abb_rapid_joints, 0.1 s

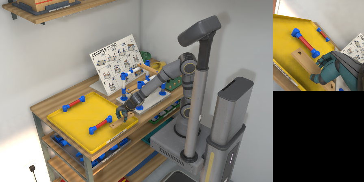R joints -34 1 12 135 -58 31 95, 360 213 56, 0 0 -100, 100 -2 0, 27, tips 13 19 104, 18 58 105, 3 59 105. Torso joints 460. Base. Camera -541 1062 1097, 56 -60 -57, -73 -68 0
MoveAbsJ [-33.7,0.9,12.1,134.6,-58.5,30.9,94.7], vmax, fine, tool0;
g_MoveTo 26.9;
Set_thumb [12.6,19.1,104.2];
Set_index [18.1,58.3,105.0];
Set_middle [2.9,58.8,105.0];
Set_torso [459.8];
Set_base [0.0,0.0,0.0];

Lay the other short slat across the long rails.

MoveAbsJ [-33.7,0.8,12.1,134.4,-58.0,31.1,94.1], vmax, fine, tool0;
g_MoveTo 12.1;
Set_thumb [13.8,36.3,100.0];
Set_index [17.6,47.0,102.1];
Set_middle [3.2,52.5,103.2];
Set_base [0.0,-0.1,0.0];
